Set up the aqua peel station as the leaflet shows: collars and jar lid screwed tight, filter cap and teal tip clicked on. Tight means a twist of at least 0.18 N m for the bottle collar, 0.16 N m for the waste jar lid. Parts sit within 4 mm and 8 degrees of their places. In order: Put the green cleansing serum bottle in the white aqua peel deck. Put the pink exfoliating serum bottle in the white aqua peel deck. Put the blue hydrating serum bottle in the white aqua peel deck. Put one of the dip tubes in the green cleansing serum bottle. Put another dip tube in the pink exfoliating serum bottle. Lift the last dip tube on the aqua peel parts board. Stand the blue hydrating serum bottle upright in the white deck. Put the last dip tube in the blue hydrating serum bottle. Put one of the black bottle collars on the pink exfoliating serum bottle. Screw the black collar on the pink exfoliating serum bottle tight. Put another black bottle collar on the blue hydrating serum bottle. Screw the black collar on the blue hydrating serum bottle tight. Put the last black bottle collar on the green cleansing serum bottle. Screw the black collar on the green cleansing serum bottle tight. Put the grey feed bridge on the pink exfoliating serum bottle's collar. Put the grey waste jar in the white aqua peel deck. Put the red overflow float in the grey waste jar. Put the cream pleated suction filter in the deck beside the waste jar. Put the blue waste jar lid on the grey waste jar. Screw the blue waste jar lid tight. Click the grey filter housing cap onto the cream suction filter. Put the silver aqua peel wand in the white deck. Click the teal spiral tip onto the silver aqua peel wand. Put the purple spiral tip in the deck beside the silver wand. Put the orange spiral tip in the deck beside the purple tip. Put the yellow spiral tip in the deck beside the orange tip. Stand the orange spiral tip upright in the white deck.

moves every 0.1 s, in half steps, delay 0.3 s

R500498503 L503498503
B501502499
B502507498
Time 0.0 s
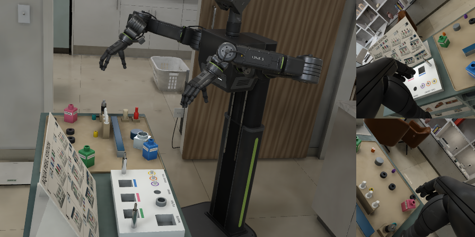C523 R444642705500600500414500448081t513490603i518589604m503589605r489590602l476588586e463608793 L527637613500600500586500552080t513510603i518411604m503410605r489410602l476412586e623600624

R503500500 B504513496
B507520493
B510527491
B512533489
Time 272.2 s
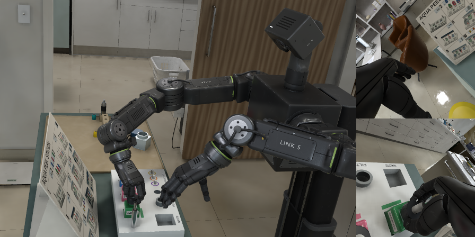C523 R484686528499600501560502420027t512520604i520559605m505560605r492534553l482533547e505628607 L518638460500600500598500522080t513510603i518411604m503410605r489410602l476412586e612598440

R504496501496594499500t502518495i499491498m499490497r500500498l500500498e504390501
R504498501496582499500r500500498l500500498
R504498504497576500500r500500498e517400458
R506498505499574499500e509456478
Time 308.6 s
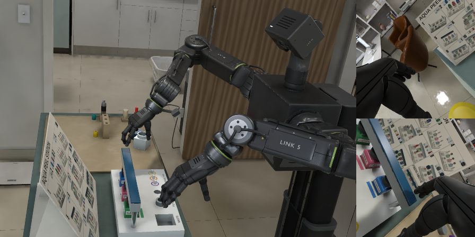C523 R481670598493599510423501436078t512494605i520585606m505585605r492534555l482532549e535609678 L518637460500600500598500522080t513510603i518411604m503410605r489410602l476412586e612598440

R508524637495466493500
R506520636495466493500
R505522634495466493500
R504528629497464494500
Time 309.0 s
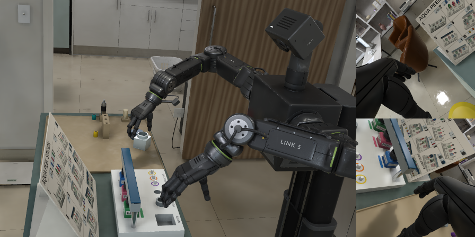C523 R482674622494600505437500422078t512494605i520585606m505585605r492534555l482533550e555619689 L518637460500600500598500522080t513510603i518411604m503410605r489410602l476412586e612598440

R504542614498466493500
R501550593500472494500
R501550561500480494500
R499542531
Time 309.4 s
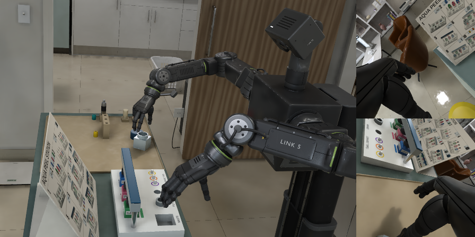C523 R483679645497600501454499411078t512494605i520585606m505585605r492534555l482533550e562622691 L518637460500600500598500522080t513510603i518411604m503410605r489410602l476412586e612598440

R501528511
hold
hold
hold
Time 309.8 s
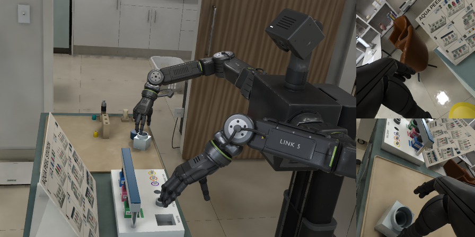C523 R483687655500600499464499407078t512494605i520585606m505585605r492534555l482533550e558622690 L517637461500600500598500522080t513510603i518411604m503410605r489410602l476412586e612598440

hold
R501498499
R501498496
R503498494
hold
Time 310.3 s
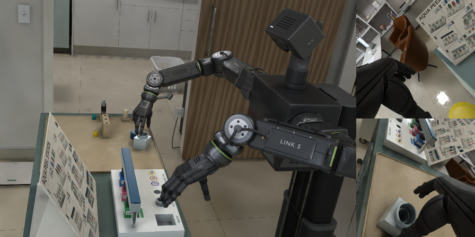C523 R483688656500600500464500407078t512494605i520585606m505585605r492534555l482533550e558622690 L518637461500600500598500522080t513510603i518411604m503410605r489410602l476412586e612598440

hold
R501498499
hold
hold
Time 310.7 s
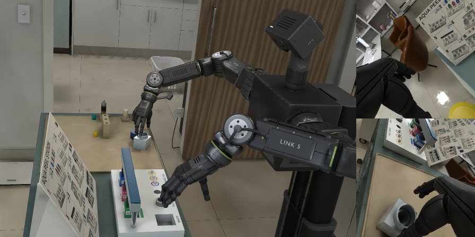C523 R483688655500600500464500407078t512494605i520585606m505585605r492534555l482533550e558622690 L518637460500600500598500522080t513510603i518411604m503410605r489410602l476412586e612598440

R497506503
R496516504
R496530504
R499540501
R501538501
R501530501t500502500i500499500m500497500
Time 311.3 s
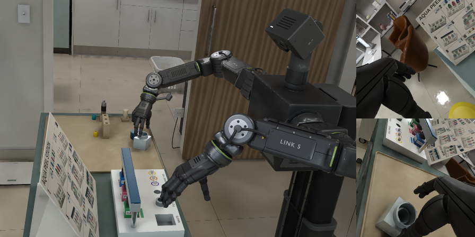C523 R482691655500600500464500407078t512494605i520585606m505585605r492534555l482533550e556621689 L518637460500600500598500522080t513510603i518411604m503410605r489410602l476412586e612598440

R501516501t500507500i500494500m500491500
Rt500511499i500490499m500487500
Rt500510499i500490499m500488500
Rt500510499i500490499m500490500
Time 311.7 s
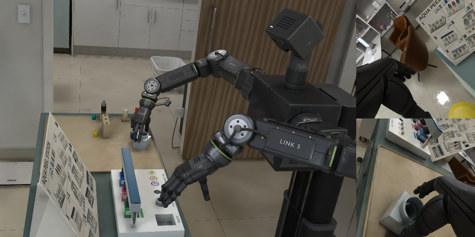C523 R482697656500600500464500407071t512497605i520582606m505581605r492534555l482533550e554621688 L518637460500600500598500522080t513510603i518411604m503410605r489410602l476412586e612598440

Rt500506500i500494500m500498500
Rt500501500i500494500m500501500
Rt501513499i499495500m500495499r500500499l500500499
Rt501525497i499490500m500488498r500500497l500500498
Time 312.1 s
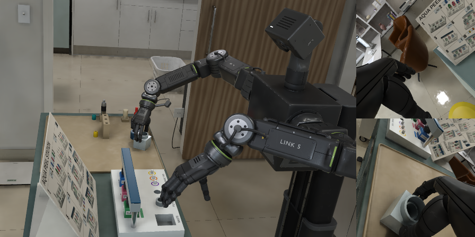C523 R482697656500600500464500407051t512507604i520571605m505571605r492534555l482533550e554621688 L518637460500600500598500522080t513510603i518411604m503410605r489410602l476412586e612598440

R503488500t502533493i499485499m499485497
R504476501i499484498r500500498l501500498
R504466498m499484496r500500498l501501498
R504464498i498483497r500500498
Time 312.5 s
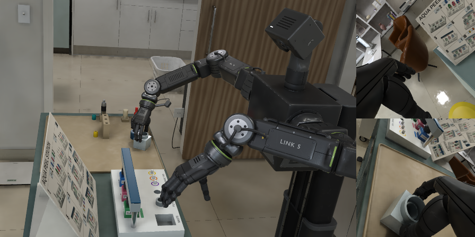C523 R482696656500600500464500407048t512509604i520570606m505570605r492534553l482533548e554621688 L518637461500600500598500522080t513510603i518411604m503410605r489410602l476412586e612598440

R503474497t503531492r500500498l500500498
hold
Ri499484498r500500498l500500498
hold
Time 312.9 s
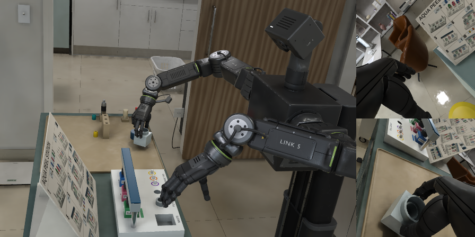C523 R482691656500600500464500407048t512509604i519570605m505570605r492534551l482534546e556621689 L518637461500600500598500522080t513510603i518411604m503410605r489410602l476412586e612598440

hold
R502482491500498500500t502529494i499485498m500486497r500501498l500501499
R503466479500496500500t502528494
R509454449500492500500t502527494i499486498m500487497l500501499
R516452417500488500500t502526495r499501499
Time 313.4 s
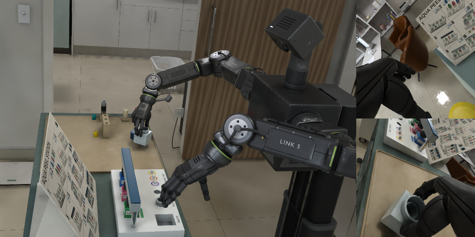C523 R482690655500600500465500406048t512509604i519570605m505570605r492534548l482534544e556621689 L518637461500600500598500522080t513510603i518411604m503410605r489410602l476412586e612598440

R523458389500486500500t502525496i500487499m500488498
R527466376500484500500
R528474371500484500500r500501500
R528480371499484499500
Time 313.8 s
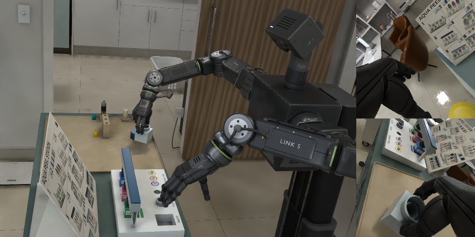C523 R484683643500600500470500405048t512509604i520570605m505570605r491536547l482535543e556620689 L518637461500600500598500522080t513510603i518411604m503410605r489410602l476412586e612598440

R528486374499484499500t502530493i498485498m500485497
R530490375499484499500t502532493i498484498
R534492377497484500500t502532492
R535492375497484500500m499484496
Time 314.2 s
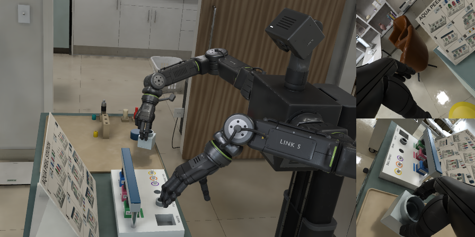C523 R488679620500600501480501402048t512509605i520570605m505570605r491536547l482535543e548618686 L518637460500600500598500522080t513510603i518411604m503410605r489410602l476412586e612597440

R533494375497484500500
R531496377499484499500e416480434
R527500376499484499500e416478429
R527500376500484500500t503531493e417480419
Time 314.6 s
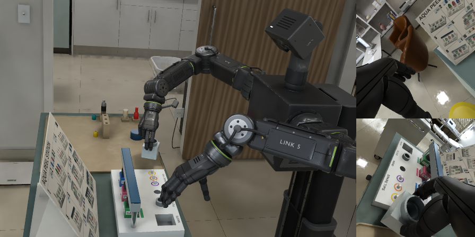C523 R494678599500600501489501401048t512509605i520570605m505570605r491536547l482535543e536616679 L518637460500600500598500522080t513510603i518411604m503410605r489410602l476412586e612598440

R528502374499484501500t503530493m500485497e419484407
R531502374497484500500t503529494i499485498e425486401
R531502374497484500500t503527494i499486498m500486497e430488393
R530504373499484499500m500487497e435492384
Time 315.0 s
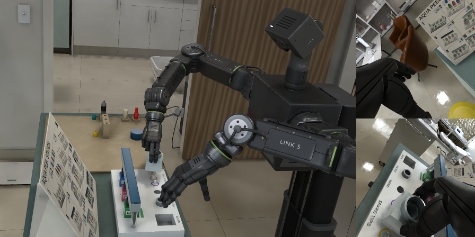C523 R498678577501600501499501400048t512509605i520570605m505570605r491536547l482535543e522612666 L518637460500600500598500522080t513510603i518411604m503410605r489410602l476412586e612598440

R531504371500484500500t502526494
R532506370500484500500
R534506371497484500500t502528494
R533506375497486500500e472510377
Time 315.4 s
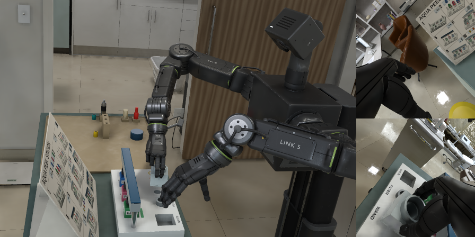C523 R503679554501600502509501400048t513509605i520570605m505570605r491536547l482535543e510610646 L518637460500600500598500522080t513510603i518411604m503410605r489410602l476412586e612598440

R527510387497486500500e482512386
R520516404499488501500e490518399
R513524436
R507526466499496501500
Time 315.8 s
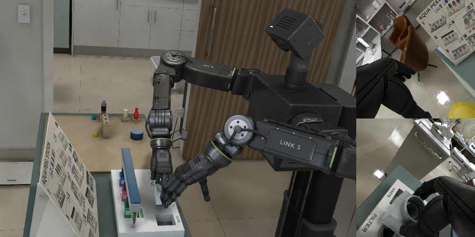C523 R508680532502600502518501402048t512509604i520570605m505570605r491536547l482535543e504612624 L518637460500600500598500522080t513510603i518411604m503410605r489410602l476412586e612597440

R505520488
hold
R501502501
hold
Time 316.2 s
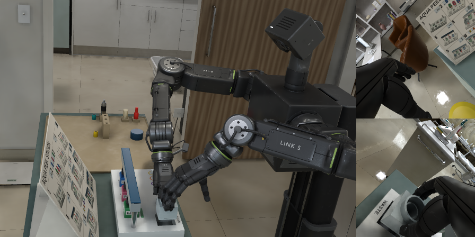C523 R510685524501600502522501402048t512509604i520570605m505570605r491536547l482535543e504615615 L518637460500600500598500522080t513510603i518411604m503410605r489410602l476412586e612598440

hold
hold
hold
R502498507
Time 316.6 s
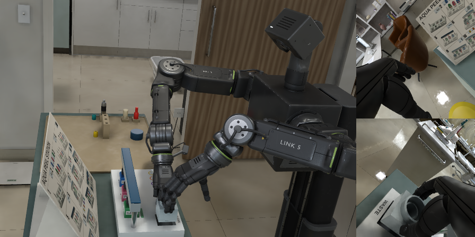C523 R510685523501600501522501402048t512509604i520570605m505570605r491536547l482535543e504616615 L518637460500600500598500522080t513510603i518411604m503410605r489410602l476412586e612598440

hold
hold
hold
hold
R500508503499500499500
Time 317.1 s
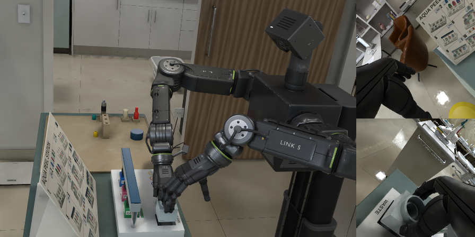C523 R510685524501600501522501402048t512509604i520570605m505570605r491536547l482535543e504616615 L518637460500600500598500522080t513510603i518411604m503410605r489410602l476412586e612598440

R500516503
R500516503497500500500
R502512504
R503510503
R503510503
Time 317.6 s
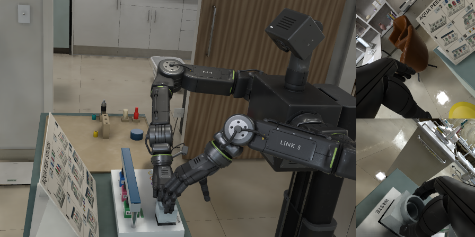C523 R509687524502600501522500402048t512509604i520570605m505570605r491536547l482535543e504617616 L518637460500600500598500522080t513510603i518411604m503410605r489410602l476412586e612598440

R501510501
R501508501
Rt501528494
hold
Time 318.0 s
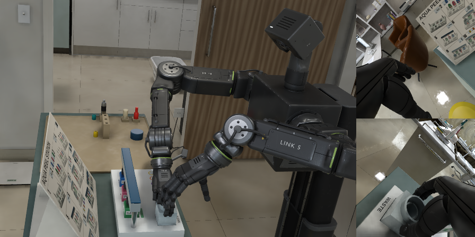C523 R509689524501600500522500402048t512509604i520570605m505570605r491536547l482535543e504619616 L518637460500600500598500522080t513510603i518411604m503410605r489410602l476412586e612598440

hold
R503506503
R503514503
R503520503
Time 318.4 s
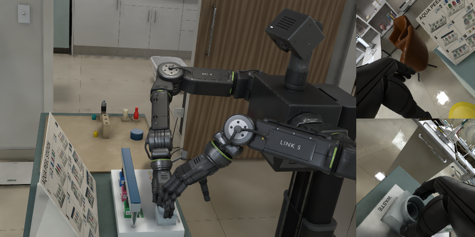C523 R509690524501600500522500402048t512509604i520570605m505570605r491536547l482535543e504619615 L518637460500600500598500522080t513510603i518411604m503410605r489410602l476412586e612598440

R503522503
R503518503
R503514503
hold
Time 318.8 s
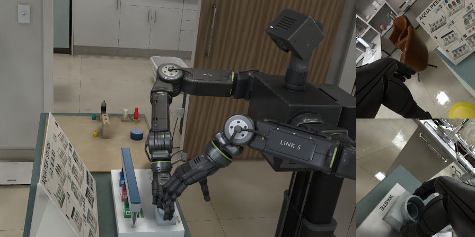C523 R510693524501600500522500402048t512509604i520570605m505570605r491536547l482535543e504621615 L518637460500600500598500522080t513510603i518411604m503410605r489410602l476412586e612598440

hold
hold
Rt501514498i500493499m500493499
Rt501500500i500499500m500499500
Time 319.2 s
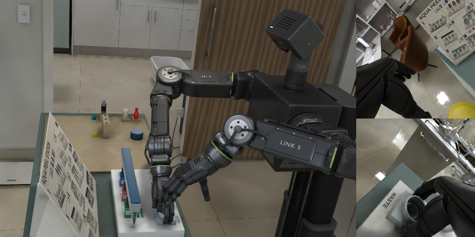C523 R510695524501600500522500402048t512509604i520570605m505570605r491536547l482535543e504622615 L518637460500600500598500522080t513510603i518411604m503410605r489410602l476412586e612598440

Rt500499500i500501500m500501500
R502496504t500499500i500502500m500502500
R502480504t500499500i500502500m500502500
R502462507t500498500i500502500m500502500e499474507
R501448511500504500500t500492500i500507500m500507500r500498502l500500501e499464513
R500446521500506500500t501492500i500508500m500508500r500499503l501498503e501458523
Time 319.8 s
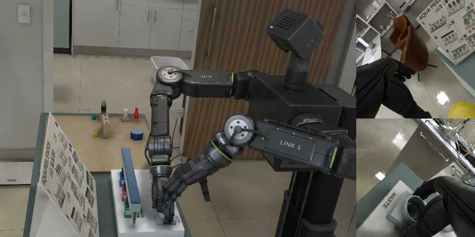C523 R510695524501600500522500402053t512507604i520572605m505572605r491536547l482535543e504622615 L518637460500600500598500522080t513510603i518411604m503410605r489410602l476412586e612598440

R494456548500514500500i500505500m500505500r500498506l501498504
R485468579500522500500t501498500i500501500m500501500l500499502
R478474607500528500500r500500503l500500501
R476480624500532500500t500504500i500497500m500497500r500500503l500500503e525466618
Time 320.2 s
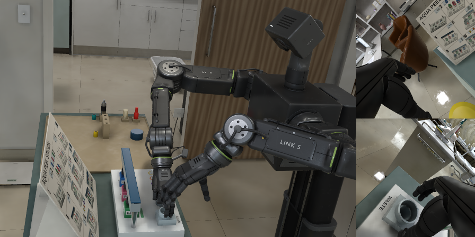C523 R509687526501600500519500402068t512499604i520580605m505580605r492535550l482534545e504615619 L518638460500600500598500522080t513510603i518411604m503410605r489410602l476412586e612598440

R475488631500532500500t500510500i500491500m500492500e534476623
R473492633500534500500t500513500i500488500m500488500e544484624
R473492633501534499500t500513500i500488500m500488500e554494625
R473490633501534499500t500504500i500498500m500498500e563500620
